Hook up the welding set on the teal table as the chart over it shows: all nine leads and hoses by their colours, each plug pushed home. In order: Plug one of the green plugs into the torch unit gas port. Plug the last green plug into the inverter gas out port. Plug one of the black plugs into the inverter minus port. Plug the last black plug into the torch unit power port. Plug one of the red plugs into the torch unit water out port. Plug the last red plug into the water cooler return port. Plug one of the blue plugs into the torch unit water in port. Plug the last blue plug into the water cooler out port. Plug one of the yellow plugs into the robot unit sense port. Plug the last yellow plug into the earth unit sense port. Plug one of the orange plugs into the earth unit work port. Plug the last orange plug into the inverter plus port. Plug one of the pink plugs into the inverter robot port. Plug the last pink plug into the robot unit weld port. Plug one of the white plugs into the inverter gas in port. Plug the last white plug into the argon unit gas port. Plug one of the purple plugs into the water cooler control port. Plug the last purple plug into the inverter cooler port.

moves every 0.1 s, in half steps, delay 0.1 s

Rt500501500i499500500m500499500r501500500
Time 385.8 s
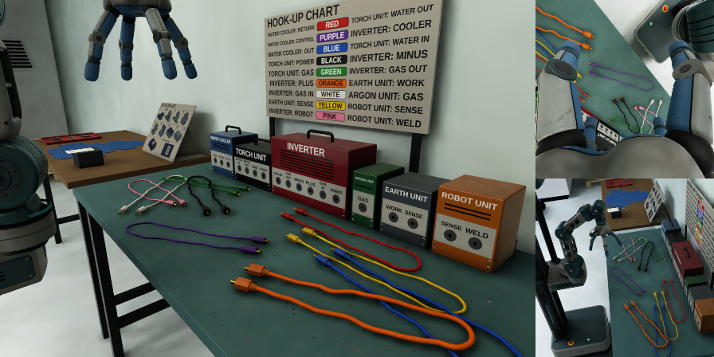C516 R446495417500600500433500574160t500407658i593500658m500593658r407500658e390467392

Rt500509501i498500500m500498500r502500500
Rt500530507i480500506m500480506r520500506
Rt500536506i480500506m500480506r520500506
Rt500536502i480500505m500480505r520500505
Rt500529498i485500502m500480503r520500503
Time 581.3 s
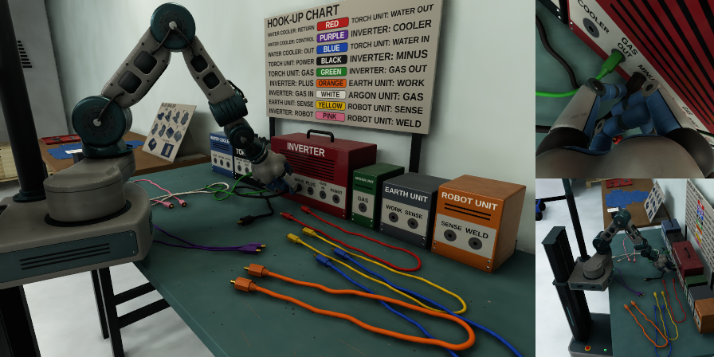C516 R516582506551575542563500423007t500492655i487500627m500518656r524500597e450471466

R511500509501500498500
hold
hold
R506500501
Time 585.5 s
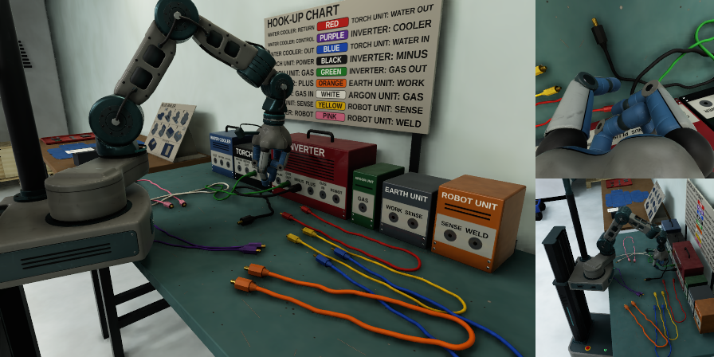C516 R500569491490599504533499594025t500478657i487500627m500522658r524500597e450466468

R476492477497436496500
R477494476499438497500
R475496475499440497500
R476496473499444497500
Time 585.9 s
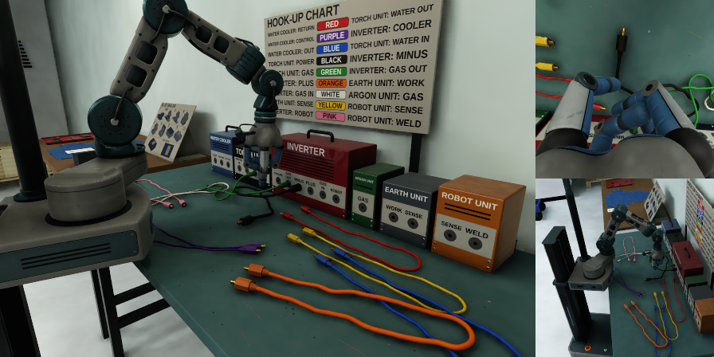C516 R495567486493600499482499598025t500478657i487500627m500522658r524500597e443462467

R474500472498448499500
R475504470500452500500
R476516469500458500500
R481524469500464500500
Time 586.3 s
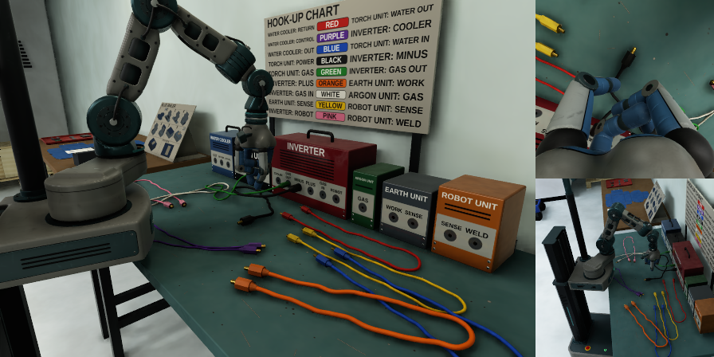C516 R491568480494600498453499588025t500478657i487500627m500522658r524500597e439460465

R497532485497476501500
R512532502498488499500e524516511
R514522508500496500500e517516510
hold
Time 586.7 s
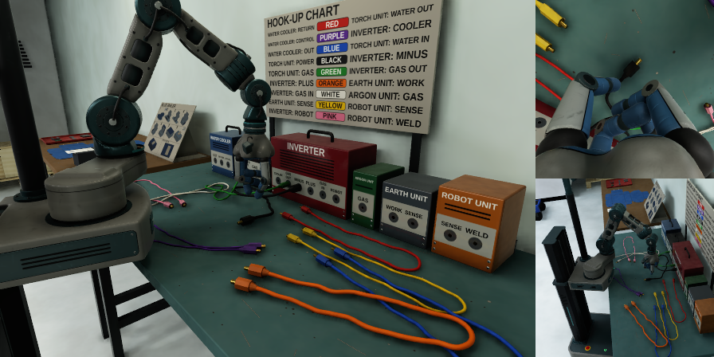C516 R491574478494600496440500580025t500478657i487500627m500522658r524500597e442462466

hold
hold
hold
R492514493
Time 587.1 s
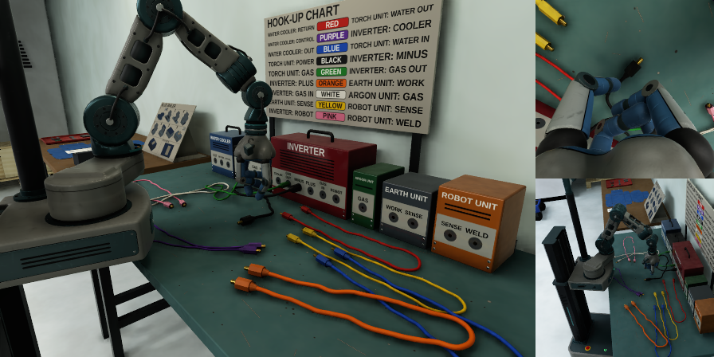C516 R491574478494600496440500580025t500478657i487500627m500522658r524500597e442462466

R484530487500498500500
R482540483500496500500
R484544484498496499500
R488544489498496499500
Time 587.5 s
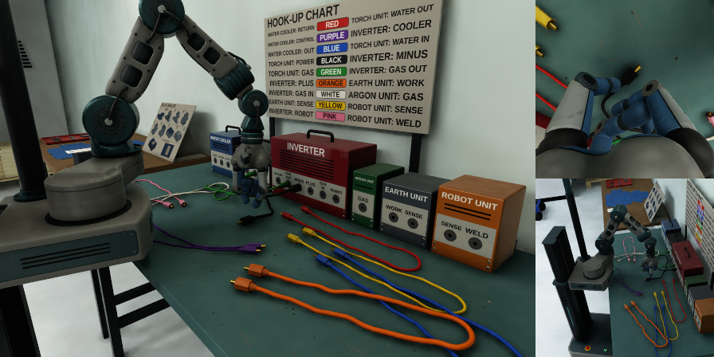C516 R488582475495600496438500579025t500478657i487500627m500522658r524500597e444463466

R490540492500494500500
R494532494
R496528495
R497522498
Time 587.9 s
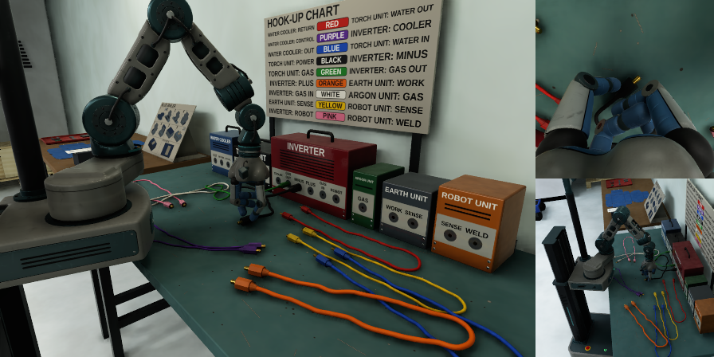C516 R486589474494600496436500577025t500478657i487500627m500522658r524500597e448466466

R498518499498498499500
hold
hold
hold
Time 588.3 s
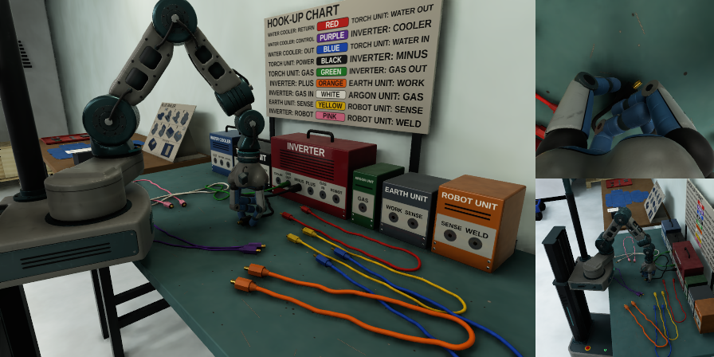C516 R486592474495600495435501576025t500478657i487500627m500522658r524500597e449467467

R500500500t500506500m500495500
Rm500492498
Rm500492498
Rt500505500m500490497
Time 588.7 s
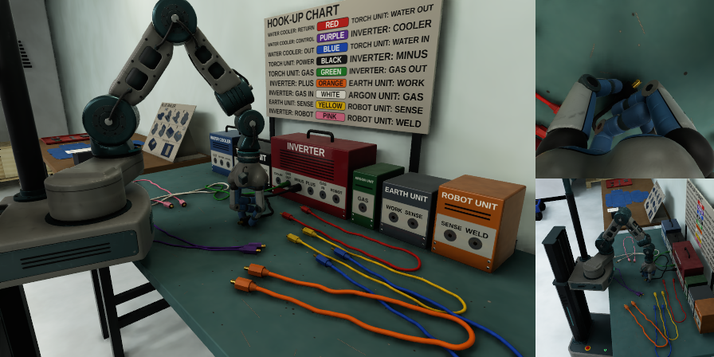C516 R486592474495600495435501576019t500481658i487500627m500519658r524500597e449467467

Rt500507499
Rt500509497
Rt500511495m500491496
Rt500512494
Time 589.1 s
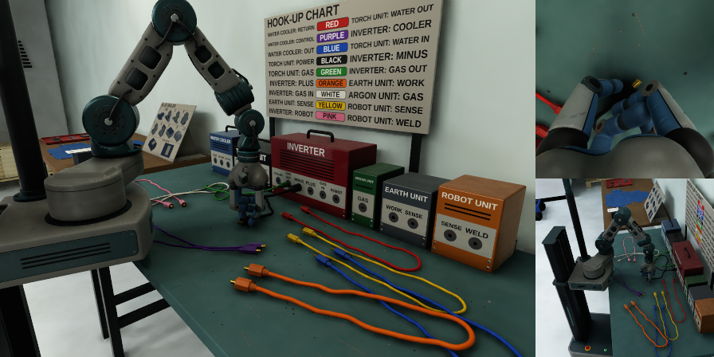C516 R486591474495600495435501576017t500483659i487500627m500520659r524500597e449467467

Rt500512493
hold
hold
hold
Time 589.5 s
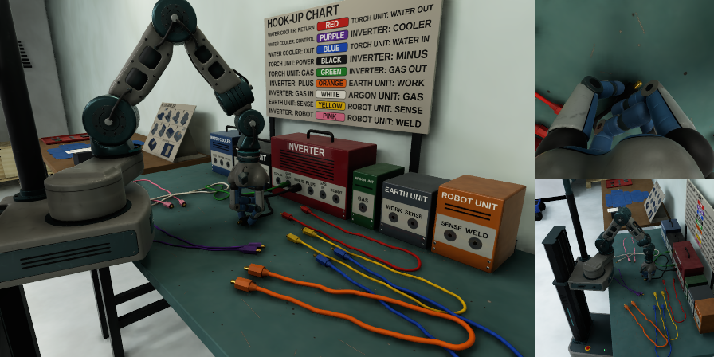C516 R486591474495600495435501576017t500486657i487500627m500522659r524500597e449467467

R489490496
R480480491500502500500
R477476492501512498500
R480480496500524500500
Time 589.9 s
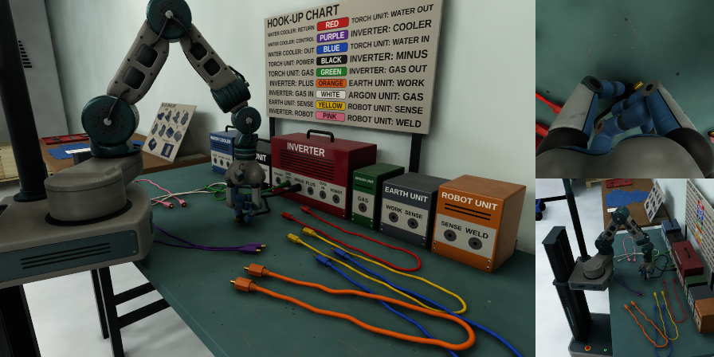C516 R483588473495600496438501578017t500487656i487500627m500523660r524500597e445464466

R483484502499534502500
R485488503499540502500
R485490506501546503500
R484488507500550504500
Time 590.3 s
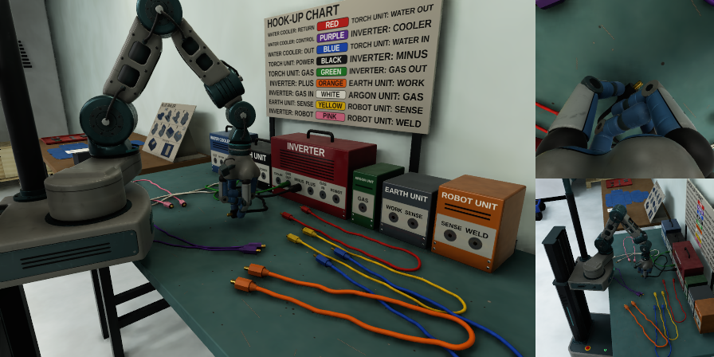C516 R479586473493600497462500593017t500487656i487500627m500523660r524500597e442463465

R483490511499556506500
R482492513498558508500
R481494514500560512500
R484496516502564513500e499506493
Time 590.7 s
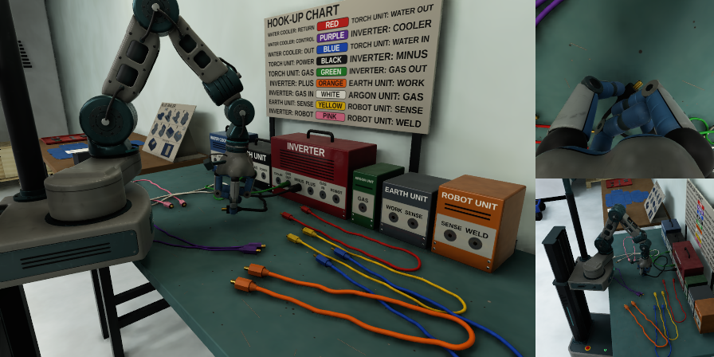C516 R476584476488599499497500600017t500487656i487500627m500523660r524500597e441462465

R484498516503564515500e508508490
R483500518505564516500
R488504518508564518500
R488508518513562518500
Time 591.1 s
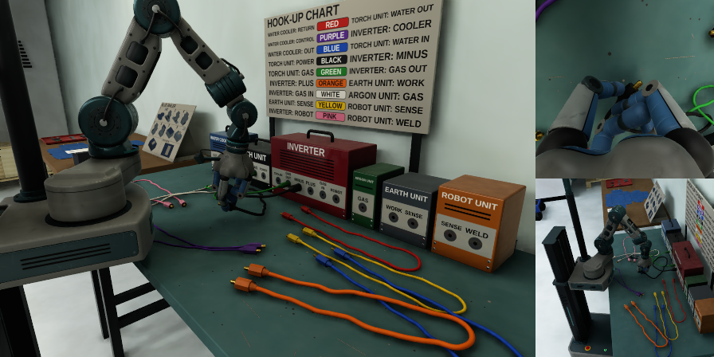C516 R472584480479597509542500591017t500487656i487500627m500523660r524500597e442463463

R489508517515562518500
R490510517519562520500
R491512516522558519500
R492514514525556516500
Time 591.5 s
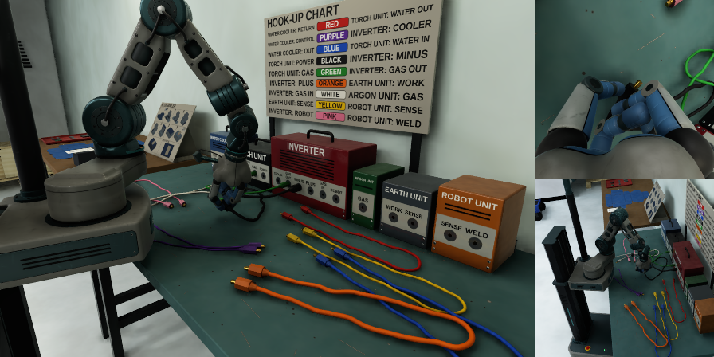C516 R469586484475592530576500564017t500487656i487500627m500523660r524500597e448464458

R493514512526552515500
R494512510525548512500e525524450
R495512509525544509500e512530449
R492512510524540506500e504536447
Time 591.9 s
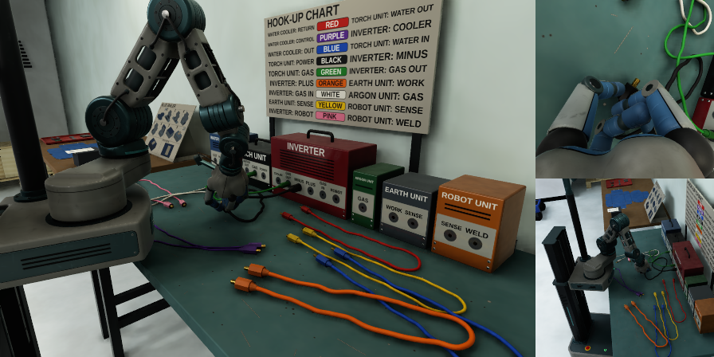C516 R468588488483581555595500530017t500488656i487500627m500524660r524500597e456470447

R493514508525536505500e509536446
R494514506521532503500
R498512508513522501500
R500510509506510501500
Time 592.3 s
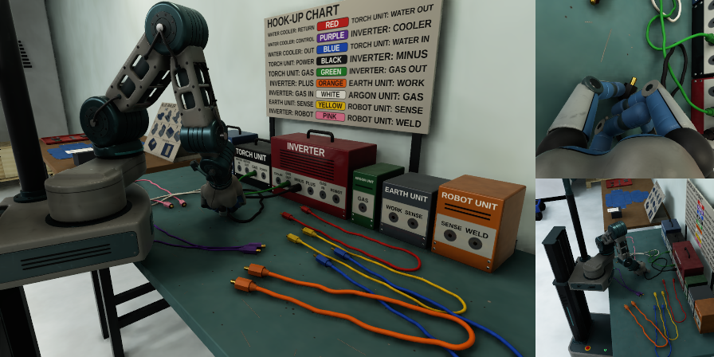C516 R467591490494572569600500508017t500488656i487500627m500524660r524500597e458476438

R498508508
hold
hold
hold
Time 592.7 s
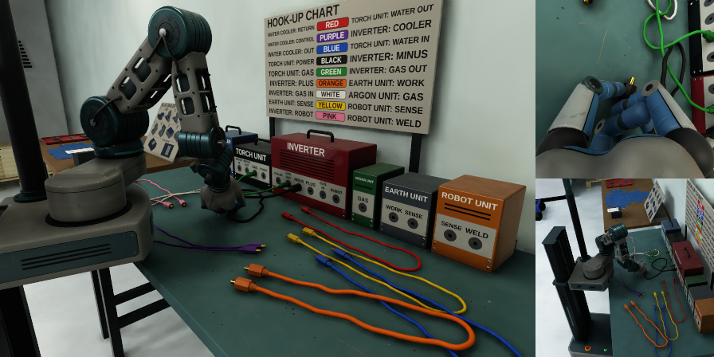C516 R467592491495572570600500507017t500488656i487500627m500524660r524500597e459478437

hold
hold
hold
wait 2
R502486505e481490510
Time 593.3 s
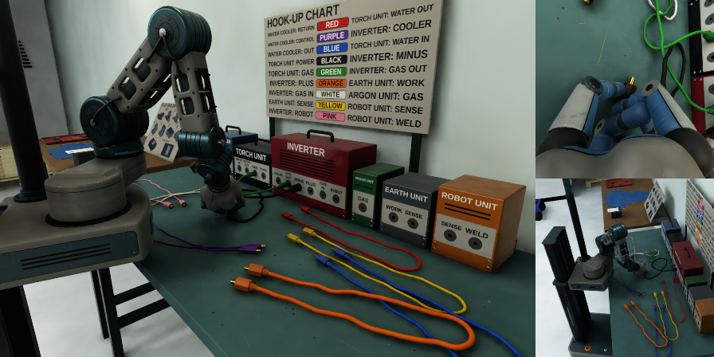C516 R467592491495572570600500508017t500488656i487500627m500524660r524500597e459478437

R503472515500502500500e465480522
R503464527498512499500e453474531
R506466538498524499500e447472534
R508466548501532498500e441476536
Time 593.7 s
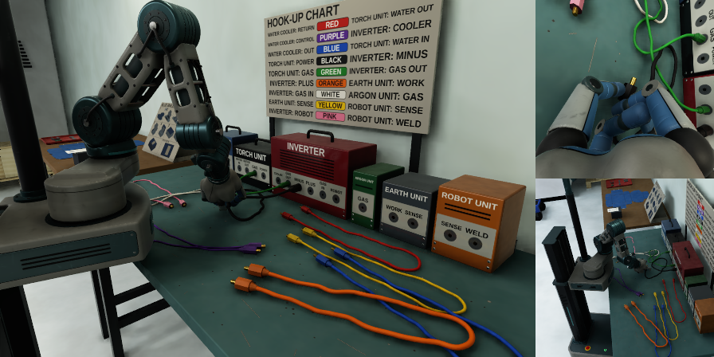C516 R468585496500572569600500499017t500488656i487500627m500524660r524500597e450473443

R509472553500538500500e437476543
R513476562500544500500e432480552
R517480569498548499500e431480562
R520484575498552499500e431482571
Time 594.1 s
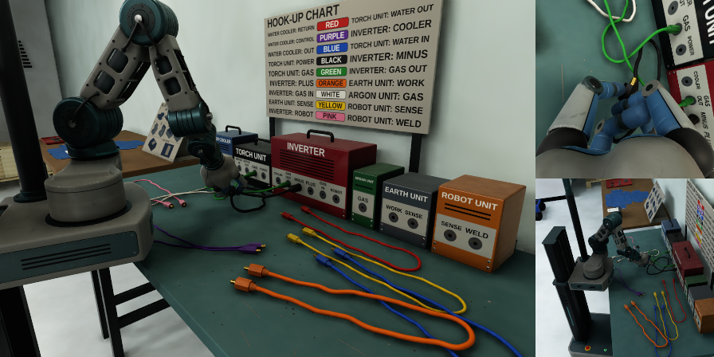C516 R471581507517573566597501474017t500488656i487500627m500524660r524500597e441470450

R525486578498556499500e430482580
R528490582498554499500e435488585
R530494578499552497500e440500583
R533498573499548497500
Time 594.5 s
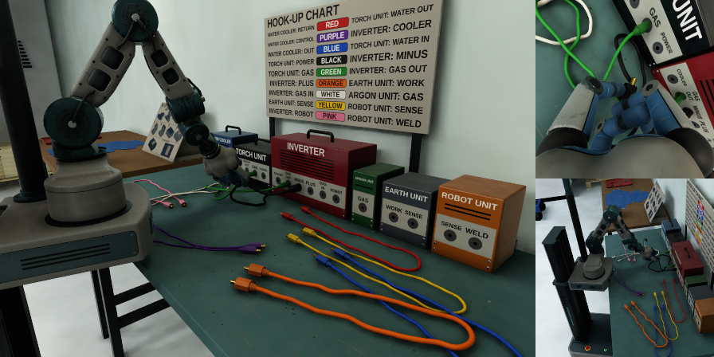C516 R476579522539574554580501441017t500488656i487500627m500524660r524500597e427466466

R531500568499544497500
R532504559498540499500
R530508549498536499500
R526508535499524497500
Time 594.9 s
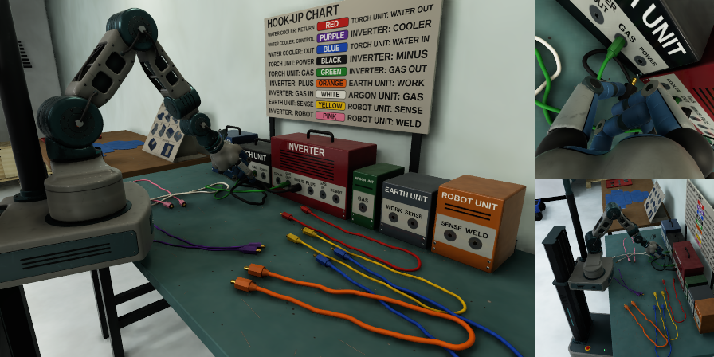C516 R483579535554574540559501419017t500488655i487500627m500524660r524500597e420470481

R522508526499512497500
R515506515
hold
hold
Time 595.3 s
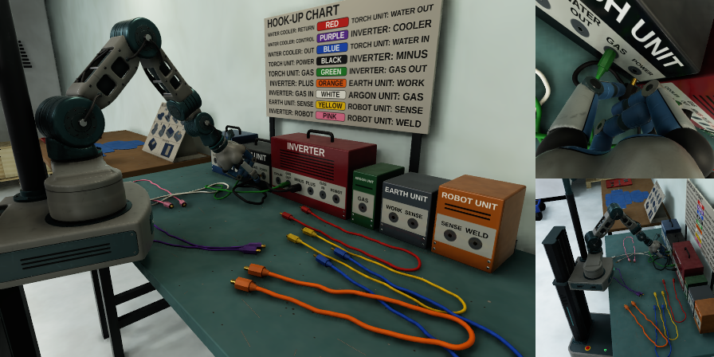C516 R486581539558574534551500414018t500489655i487500627m500525660r524500597e419474487

R502502501
hold
hold
hold
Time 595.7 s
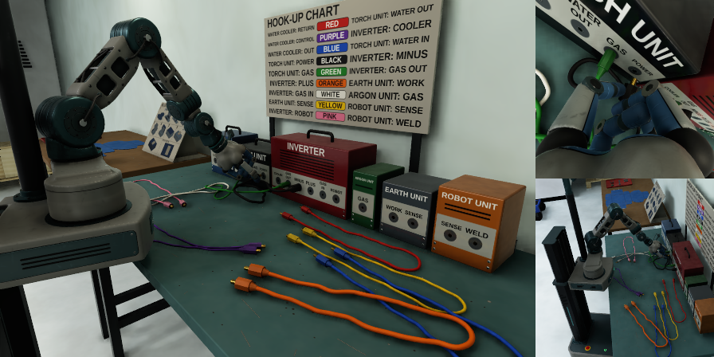C516 R486581539558574535551500414018t500489655i487500627m500525660r524500597e419474487

hold
R502502501500500500500
R503502499
hold
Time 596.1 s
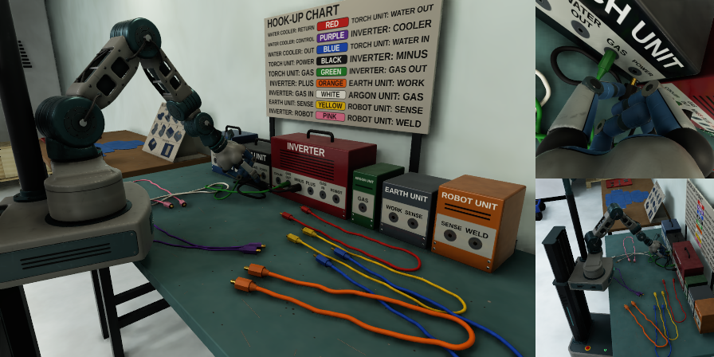C516 R486581539558574535551500414017t500489655i487500627m500525660r524500597e419474487

R505504507495504504500
R507504516492512510500
R508502518491512511500
R509502512493510508500
